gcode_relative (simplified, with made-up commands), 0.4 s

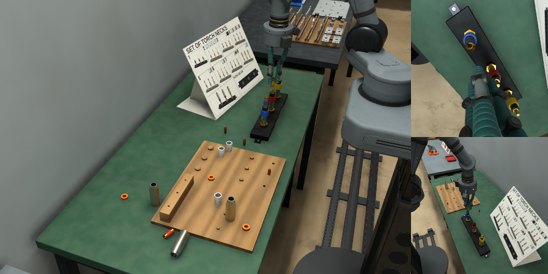R 422 -166 202, 0 2 -100, 98 18 0, 15. Base. Camera 165 1161 892, 29 -76 -58, -93 -36 0

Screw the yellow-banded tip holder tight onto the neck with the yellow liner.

G91 G1 X4.7 Y-117.5 Z20.7 A-0.3 B-0.2 C11.1 S0.3
